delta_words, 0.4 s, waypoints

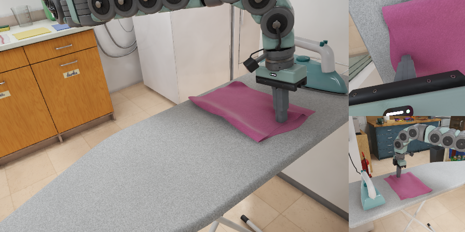R 243 407 593, 12 99 -7, -57 13 81, 0. Base. Camera 1302, -5 54 84, 100 10 0

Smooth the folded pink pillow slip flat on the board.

R left 14 down 1 near 4 tipaway 2 cw 4 tipleft 2 B500500500
